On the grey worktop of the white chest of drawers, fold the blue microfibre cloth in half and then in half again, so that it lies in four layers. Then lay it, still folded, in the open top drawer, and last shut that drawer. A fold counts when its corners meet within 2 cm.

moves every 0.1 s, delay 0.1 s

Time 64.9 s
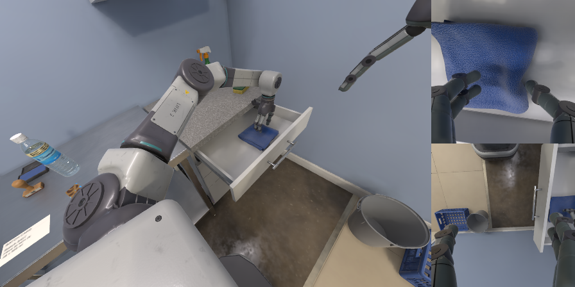C546 R576543304500600500433500574126t500425646i512574647m488574647e596501207 L541632398492599493574510567064t500541646i512460647m488460647e474540349

R536500458e519503467 L493464487502500498500
R536500459e517504468 L487464479502500497500
R531501463e513504472 L483466473502500497500
R525501469e509503478 L481468469502500498500
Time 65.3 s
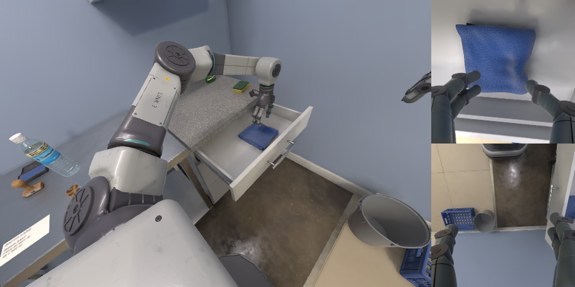C546 R591543287500600500433499574126t500425646i512574647m488574647e605503190 L537616392497600497574505567064t500541646i512460647m488460647e460527349

R520501477 L480469467502500498500
R514500484 L482470468502500498500
R507501490 L485476474e470493495
R503501495 L489482481500500500500
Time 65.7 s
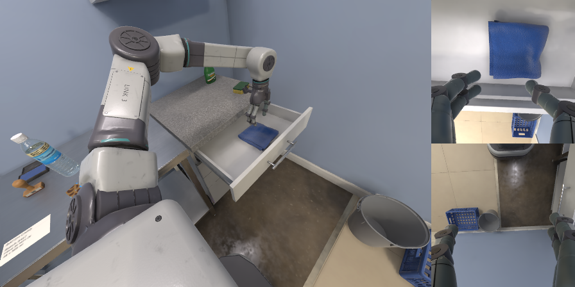C546 R599543279500600500433500574126t500425646i512574647m488574647e608505183 L529603379500600500574499567064t500541646i512460647m488460647e444519346

L494492489500500500500
hold
hold
hold
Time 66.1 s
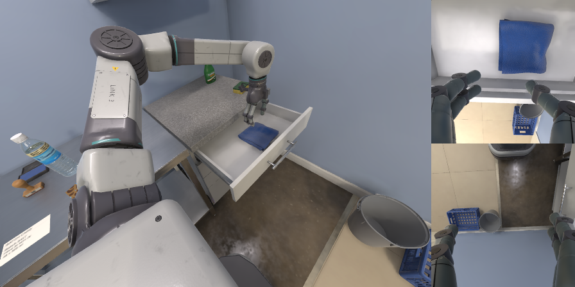C546 R600543278500600500433500574126t500425646i512574647m488574647e608505183 L527600376501600501574499567064t500541646i512460647m488460647e441519345

L501500488503501501500t500497500i500503500m500503500
L502500476507503503500t500492500i500508500m500508500
L503500463512504505500t500488500i500512500m500512500
L504501454515504506500t500488500i500512500m500512500
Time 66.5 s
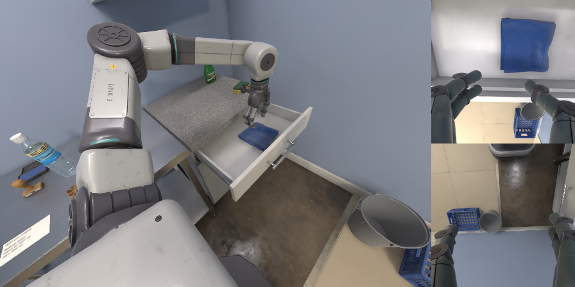C546 R600543278500600500433500574126t500425646i512574647m488574647e608505183 L528600369498600508576497565054t500536646i512465647m488465647e443514343

L504502450516505506500t500488500i500512500m500512500e515482491
L504502449516505506500t500488500i500513500m500513500e518493497
L504503449516505507500t500497499i500503499m500503499e524500501
L504503450515505507500t500488496i500509497m500509497e531504502
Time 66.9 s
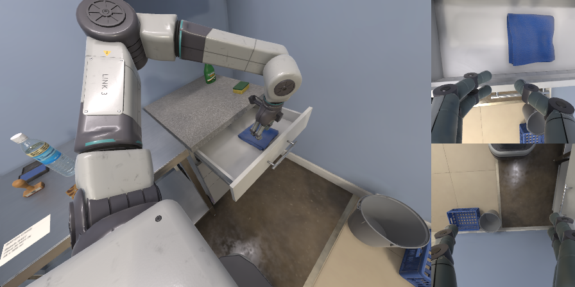C546 R600543279500600500433500574126t500425646i512574647m488574647e608505183 L529601348490594532581489557025t500521646i512480647m488479647e453508340

L504511452513504506500t500495500i500505500m500505500e536511504
L504521453512504504500t500494498i500505499m500505499e542520506
L504534464507503503500t500487494i500511496m500512496e536534512
L503544474502501501500t500501500i500500501m500500501e527547516
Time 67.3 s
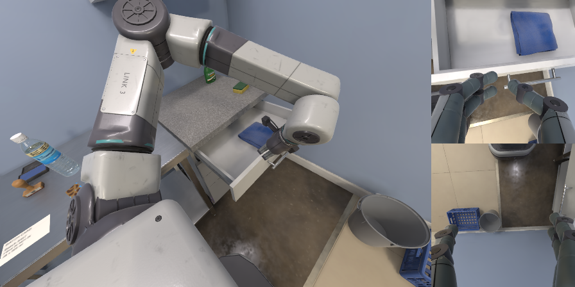C546 R600543279500600500433500574126t500425646i512574647m488574647e607505183 L531607329486585550586485549012t500514643i512485645m488485645e471517343

Re498498507 L499546486t500496499i500504499m500504499e515545515
L495543495t500507505i500495503m500495503e508532508
L490536504t500500501i500501500m500501500e496519507
L486528512501500500500t500505503i500497502m500496502e488513507
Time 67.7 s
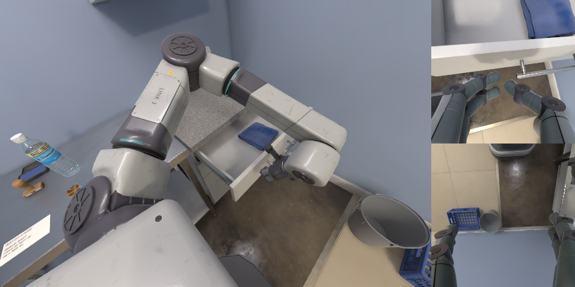C546 R600543279500600500433500574126t500425646i512574647m488574647e608505183 L529626324485585551586486549008t500512644i512487646m488488646e477531347

L483518517502500501500i500498501
L481511520502500503500t500503501
L478505525505499506500m500499500
L472504532509498509500i500496502e484500504
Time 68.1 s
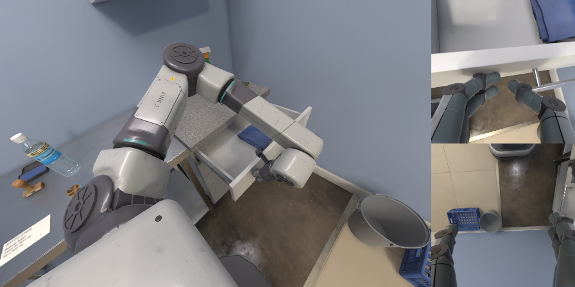C546 R600543279500600500433500574126t500425646i512574647m488574647e608505183 L522633332483583553586487549012t500516646i512488645m488485647e472533349

L469503534511498511500
L469502534512497512500i500495502
L470501533512497512500i500494502
R500500497 L471500531511498511500i500494502
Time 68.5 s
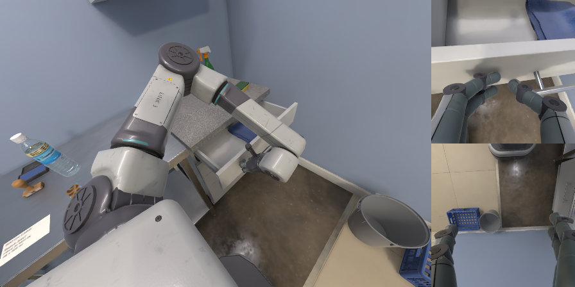C546 R600543279500600500433500574126t500425646i512574647m488574647e607505183 L509634347468569565586493550012t500516645i512488646m488485647e470532349

L471500531509498509500i500493502e486501503
L472500530506498507500
L472501530504499504500i500493502
L473500529
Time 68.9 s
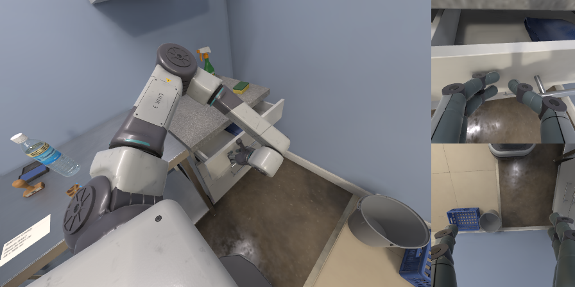C546 R600543279500600500433500574126t500425646i512574647m488574647e608505183 L497634361459557571585498552013t500516645i512487646m488485647e464532350

L473500528i500493503
L473500527i500493503
L478500522
L485500516i500493502e474502500
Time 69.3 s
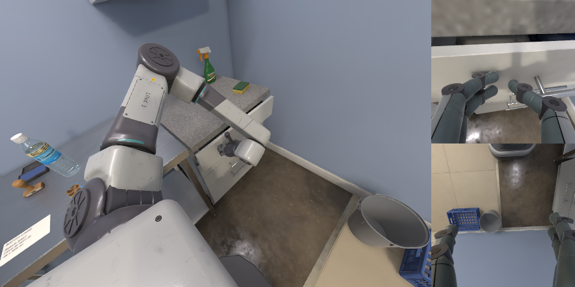C546 R600543278500600500433500574126t500425646i512574647m488574647e608505183 L486634373458557571585497552014t500516645i512485647m488485647e451530350

L492500508e485503500
hold
L500500499
Li500498501
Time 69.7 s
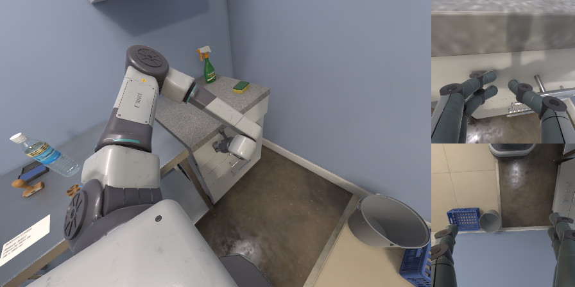C546 R600543278500600500433500574126t500425646i512574647m488574647e608505183 L483634376458557571585497552015t500516645i512482647m488485647e448530350

hold
L498500501i500499501
L497500503i500499500
L496500505i500499500
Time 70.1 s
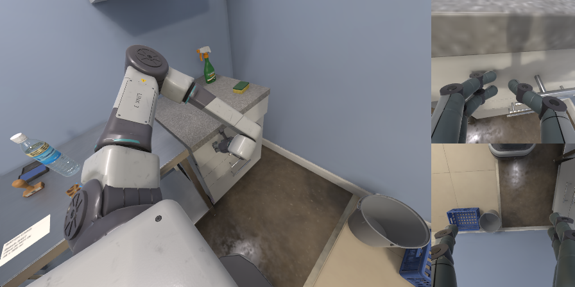C546 R600543278500600500433500574126t500425646i512574647m488574647e608505183 L482634377458557571585497552015t500516645i512483647m488485647e447530350

L496500505i500500501
L496500505i500501500
L496500504
L496500503i500502499
